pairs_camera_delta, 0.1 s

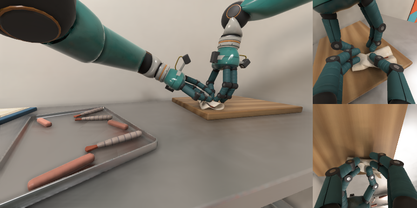R 196 -24 402, -14 97 20, 19 22 -96, 22, tips 0 -20 146, 12 19 147, -12 19 146. L 164 -26 404, 88 47 2, -23 47 -85, 21, tips 0 19 146, 12 -19 147, -12 -19 147. Base. Head -18 12. Camera 958, 0 -98 -21

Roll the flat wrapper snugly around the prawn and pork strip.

R: position x=+1 y=+0 z=+0 rotation rx=+0.0 ry=+0.0 rz=-0.1 grip=-1 thumb thumb_x=+0 thumb_y=+0 thumb_z=+0 index index_x=+0 index_y=+1 index_z=+0 middle middle_x=+0 middle_y=-1 middle_z=+0 | L: position x=+2 y=+0 z=+0 rotation rx=+0.1 ry=+0.0 rz=+0.1 grip=+1 thumb thumb_x=+0 thumb_y=+0 thumb_z=+0 index index_x=+0 index_y=-2 index_z=+0 middle middle_x=+0 middle_y=+0 middle_z=+0 | base forward=+0 left=+0 turn_left=+0.0
